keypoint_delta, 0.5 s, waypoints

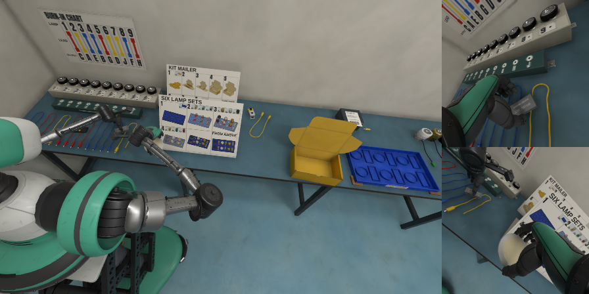R -284 782 556, 0 100 0, -3 0 100, 81, tips 15 1 125, 21 96 126, 4 97 125, -13 92 122, -28 93 108. L -529 897 765, 0 100 0, 43 0 -90, 54, tips 15 -12 124, 21 -82 126, 4 -82 125, -12 -82 121, -28 -85 109. Base. Camera 1746, 4 82 58, 100 -5 0

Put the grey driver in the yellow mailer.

R499500500501500514502500486t501519500i500490501m500492500r500499500l500500500 L500527502501501497497500505t500501500i500500500m500500500r500500500 B500500500
